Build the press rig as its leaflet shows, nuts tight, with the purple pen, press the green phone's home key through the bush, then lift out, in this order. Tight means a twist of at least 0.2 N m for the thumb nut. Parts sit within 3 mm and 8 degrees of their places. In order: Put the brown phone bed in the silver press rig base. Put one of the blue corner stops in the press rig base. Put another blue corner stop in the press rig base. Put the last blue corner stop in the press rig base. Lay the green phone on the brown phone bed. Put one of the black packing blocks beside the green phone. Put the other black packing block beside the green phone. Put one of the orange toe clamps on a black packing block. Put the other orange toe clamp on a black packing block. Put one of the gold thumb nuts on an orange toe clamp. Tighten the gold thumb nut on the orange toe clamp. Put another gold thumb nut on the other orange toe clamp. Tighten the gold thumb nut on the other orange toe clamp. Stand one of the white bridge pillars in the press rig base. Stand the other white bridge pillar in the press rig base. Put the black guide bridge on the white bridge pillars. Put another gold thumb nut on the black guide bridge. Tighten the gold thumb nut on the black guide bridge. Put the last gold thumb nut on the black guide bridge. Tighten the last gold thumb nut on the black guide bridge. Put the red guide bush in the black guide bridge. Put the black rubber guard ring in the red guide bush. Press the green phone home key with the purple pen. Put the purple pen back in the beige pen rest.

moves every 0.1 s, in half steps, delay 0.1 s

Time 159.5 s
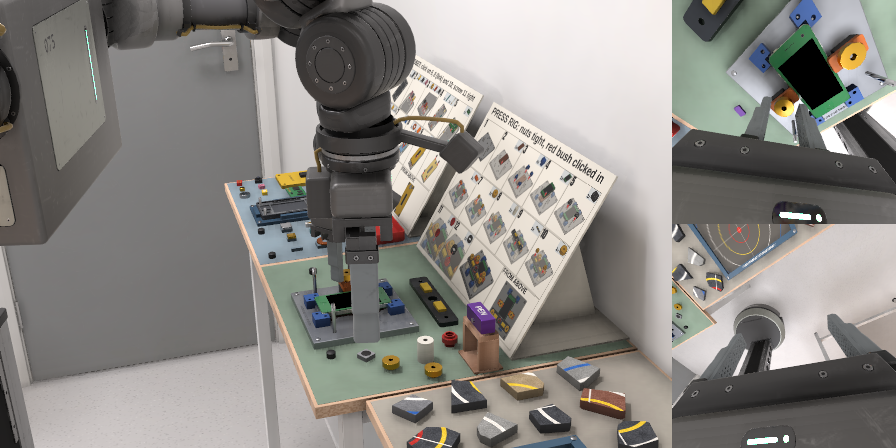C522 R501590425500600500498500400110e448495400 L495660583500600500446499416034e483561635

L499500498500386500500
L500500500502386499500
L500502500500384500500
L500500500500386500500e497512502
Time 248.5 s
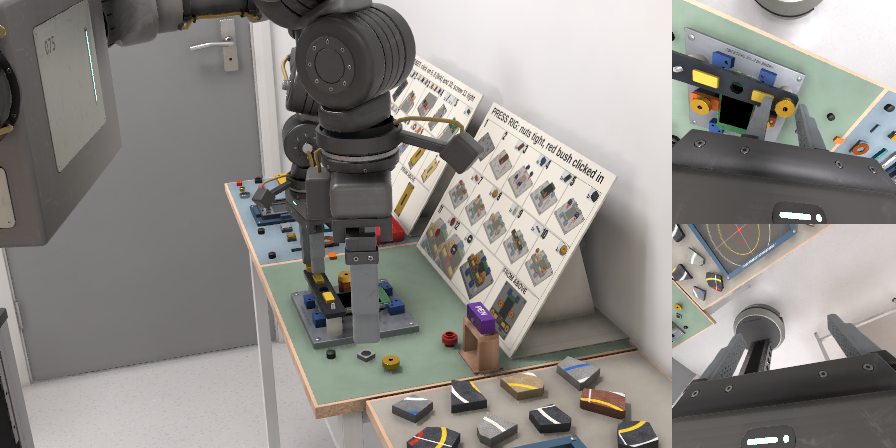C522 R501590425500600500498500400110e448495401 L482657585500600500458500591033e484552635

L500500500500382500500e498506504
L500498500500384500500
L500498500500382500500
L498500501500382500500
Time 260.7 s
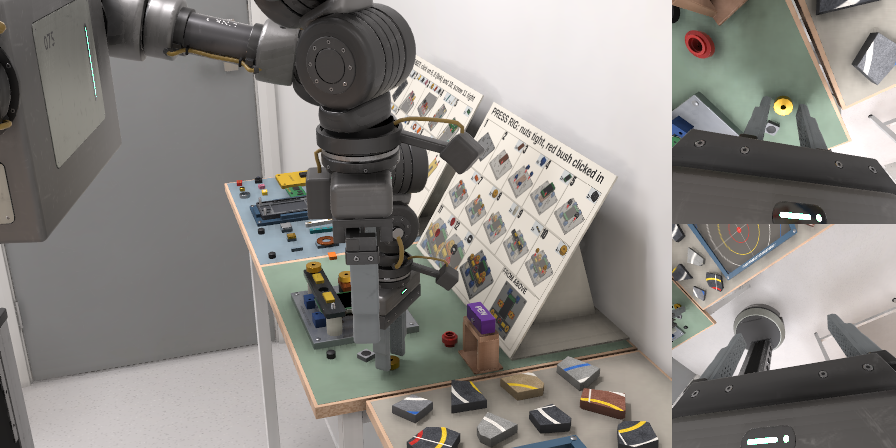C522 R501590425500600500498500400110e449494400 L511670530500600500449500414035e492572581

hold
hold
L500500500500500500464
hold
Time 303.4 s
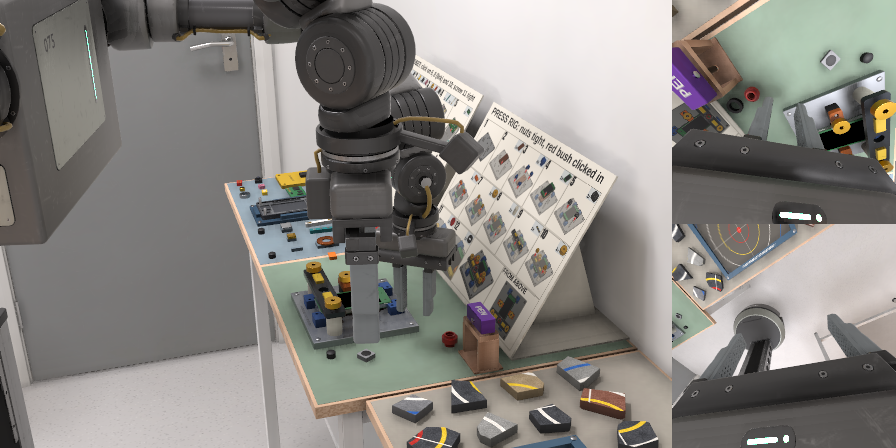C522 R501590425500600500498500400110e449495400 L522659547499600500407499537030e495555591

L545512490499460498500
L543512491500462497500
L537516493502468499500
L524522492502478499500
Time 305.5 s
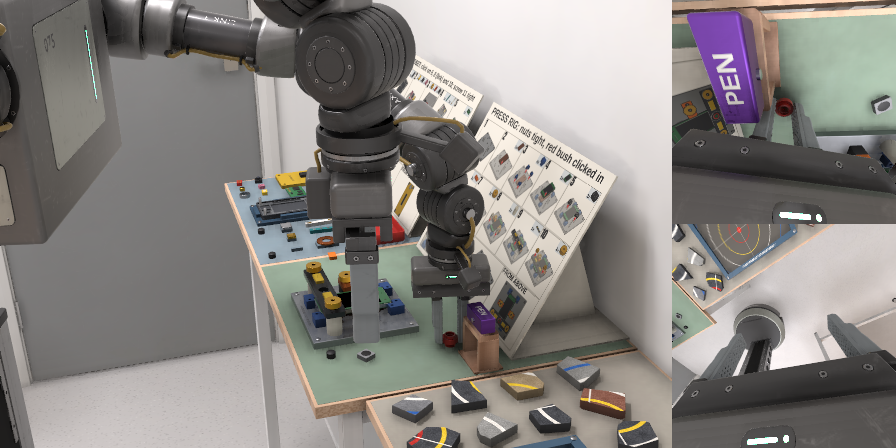C522 R501590425500600500498500400110e449495400 L534671545500600500400500502022e493569579

L498496501
L494480502
L487462507500496500500
L464450518500488500500
L437448533500480500500
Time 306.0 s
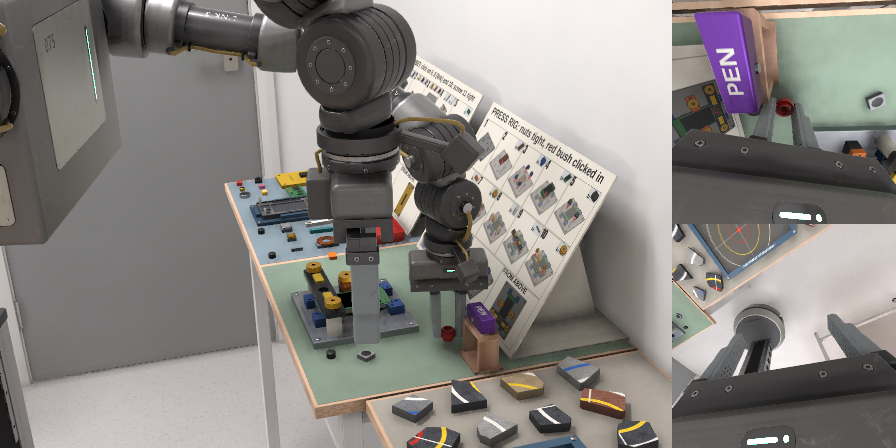C522 R501590425500600500498500400110e449495400 L532666546500600500400500500022e495563586

L418458544498474501500
L412470549498472501500
L409476551500470503500e490484589
L407476549501470502500e487484578
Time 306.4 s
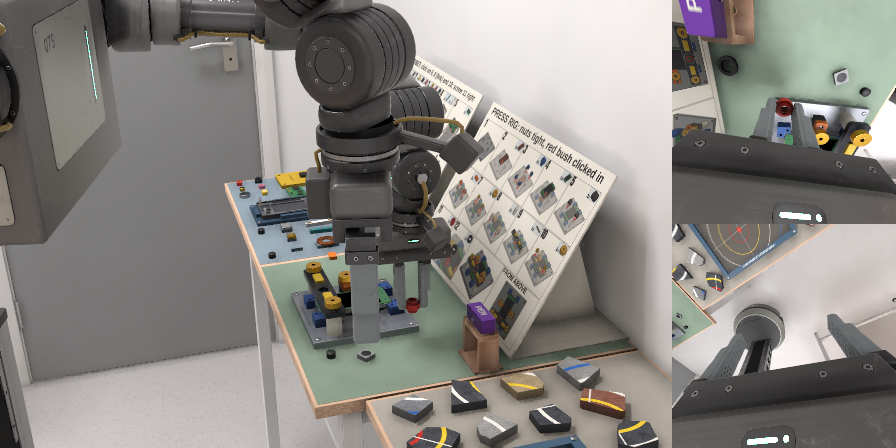C522 R501590425500600500498500400110e449495400 L518658553501600500401501485022e494559601

L407478549501470502500e486486569
L408478547501470502500e483492566
L411486544500472503500e484498556
L419494541500474503500e483506552
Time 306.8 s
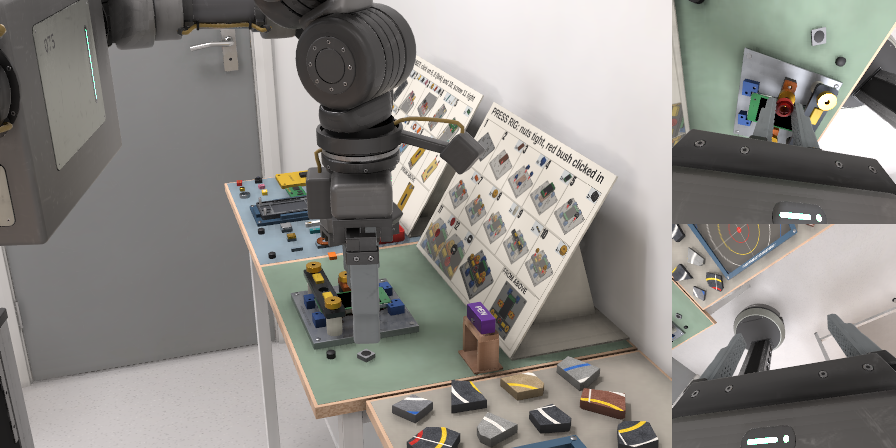C522 R501590425500600500498500400110e449495400 L500654563501600500406501465022e491557616

L442510529501482502500
L466520517501490502500
L486518508
L497508502500498500500
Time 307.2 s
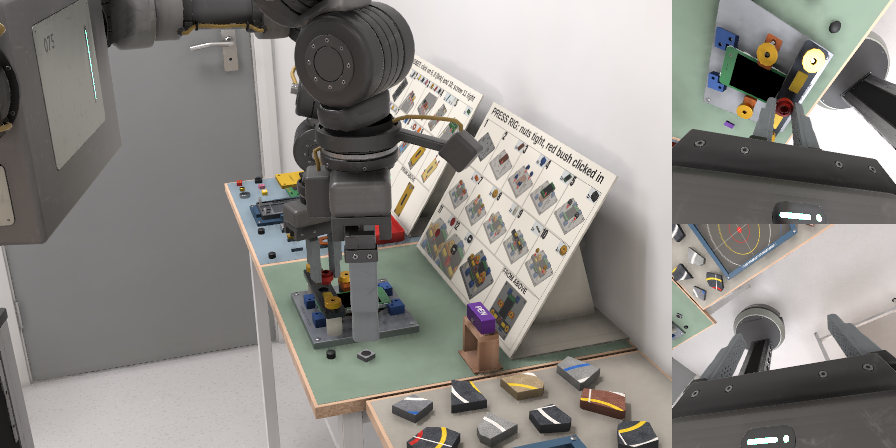C522 R501590425500600500498500400110e448495400 L487655569500600500412500452022e489559623

hold
hold
hold
L497500500
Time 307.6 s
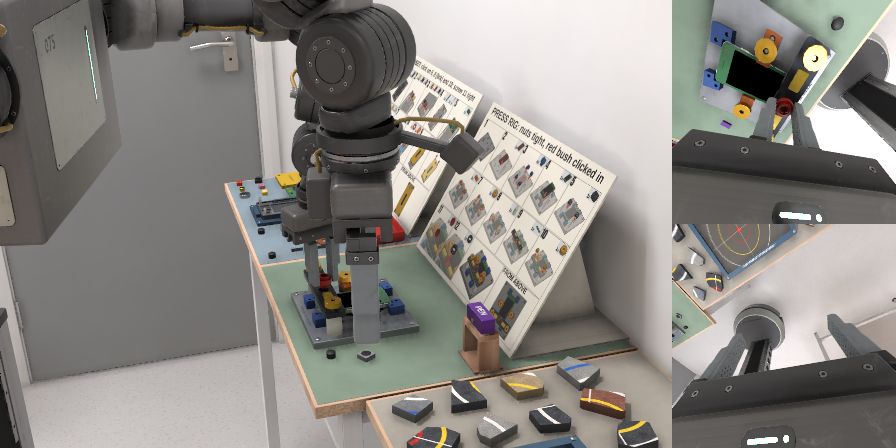C522 R501590425500600500498500400110e448495400 L487656569500600500413500451022e488560623

L497502500
L497506500
L498510501
L498512501
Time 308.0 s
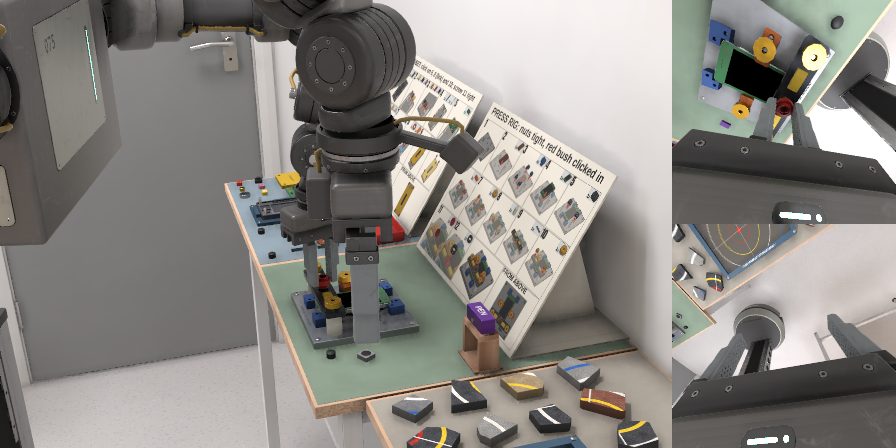C522 R501590425500600500498500400110e448495400 L486656569500600500413500452022e488560623

hold
hold
L500498500
hold
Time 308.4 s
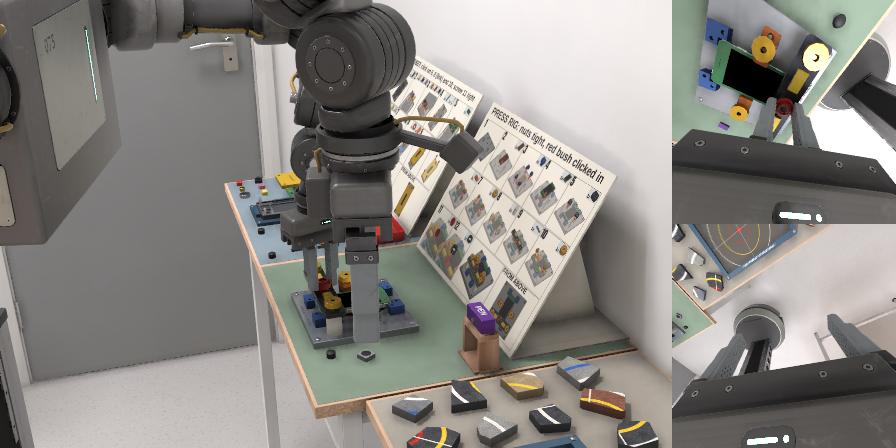C522 R501590425500600500498500400110e448495400 L486658569500600500413500452022e488561623

hold
hold
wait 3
L499502498
hold
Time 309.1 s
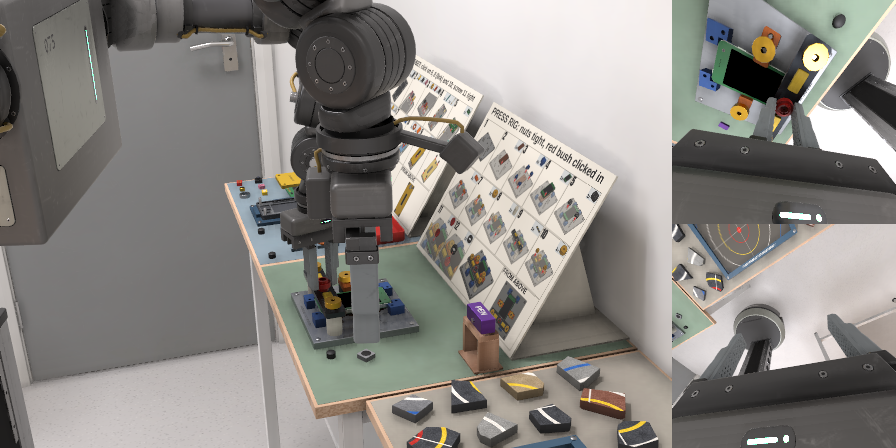C522 R501590425500600500498500400110e448495400 L486657569500600500413500452022e488561623

hold
L502500499
hold
hold
L498502501
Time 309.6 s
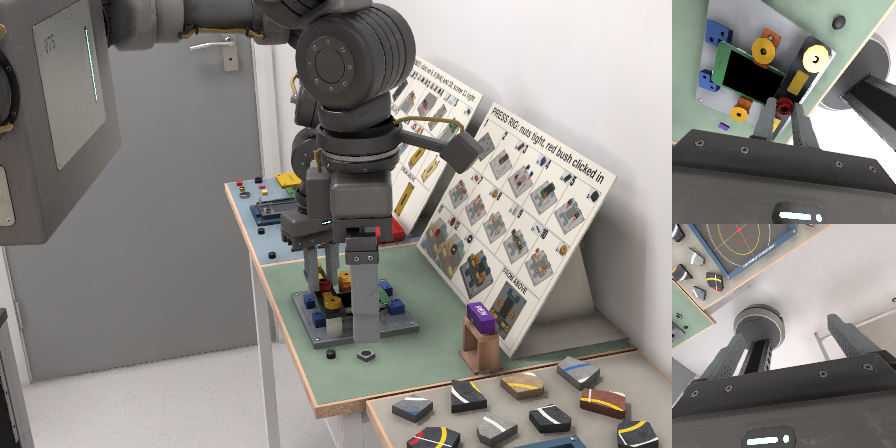C522 R501590425500600500498500400110e448495400 L486658569500600500413500452022e488562623

hold
hold
hold
L498502501
L498508501
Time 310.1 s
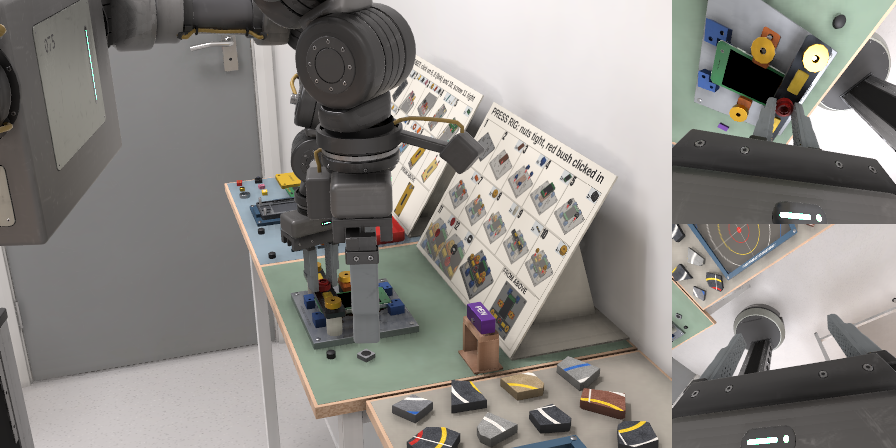C522 R501590425500600500498500400110e448495400 L486658569500600500413500452022e488562623

L500512500
L500512500
hold
L500500500
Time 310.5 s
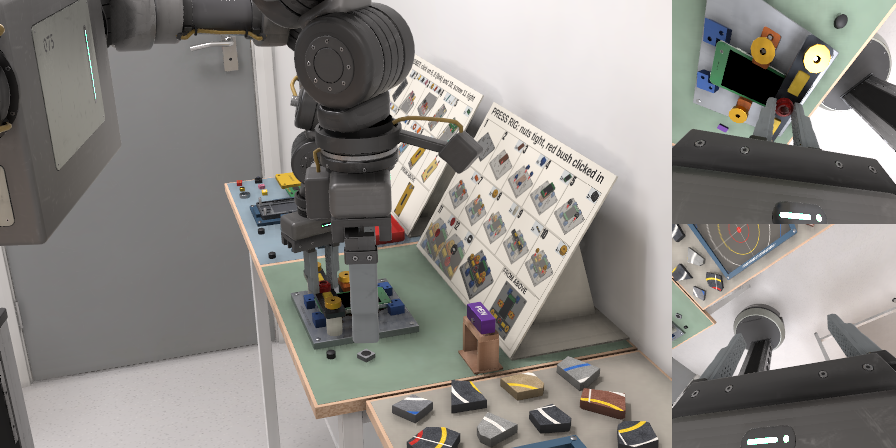C522 R501590425500600500498500400110e449495400 L486659569500600500413500452022e488562623

hold
hold
hold
hold
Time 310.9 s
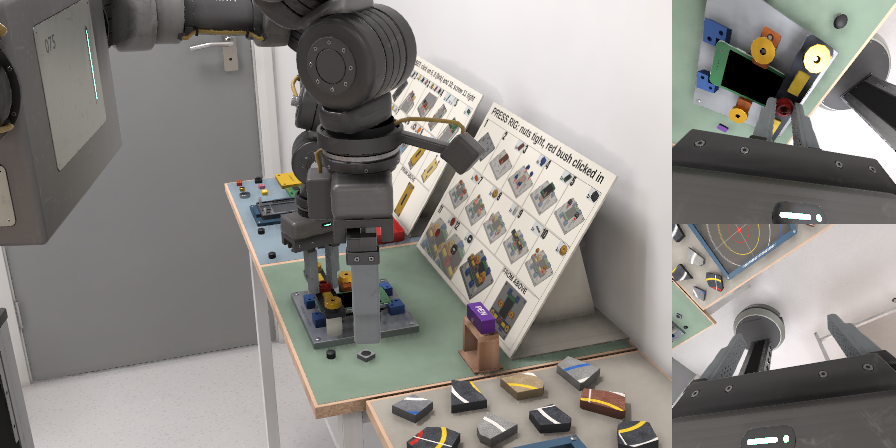C522 R501590425500600500498500400110e448495400 L486659569500600500413500451022e488563623

hold
L498498501
hold
hold
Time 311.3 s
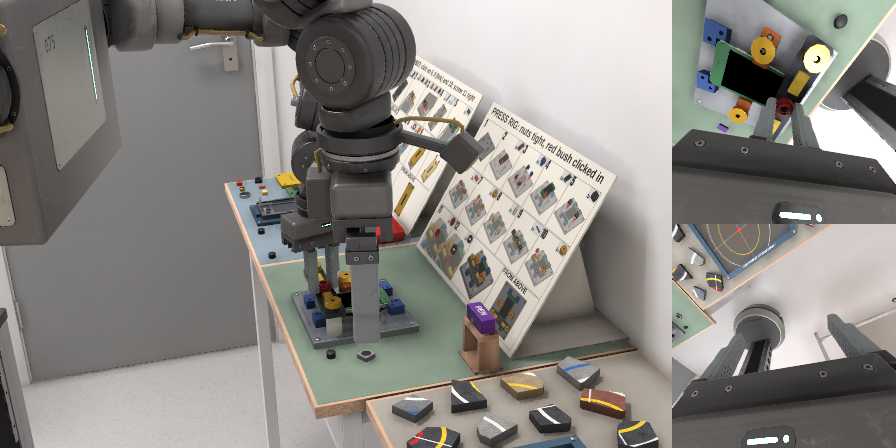C522 R501590425500600500498500400110e448495400 L486659569500600500413500452022e488562623

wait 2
L498498501500500500514
L498498501500500500508
hold
L500498500
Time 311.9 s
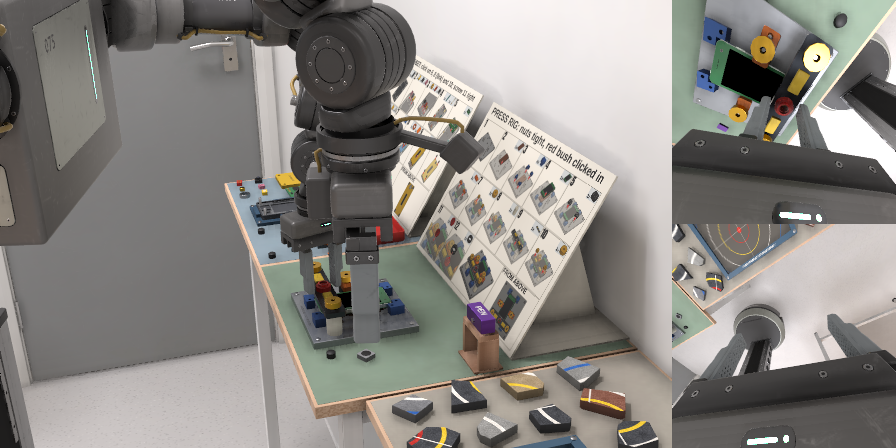C522 R501590425500600500498500400110e448495400 L486659569500600500413500452035e488562623

hold
hold
L503490498500498500500
L508474497500492500500
L520466493500482500500
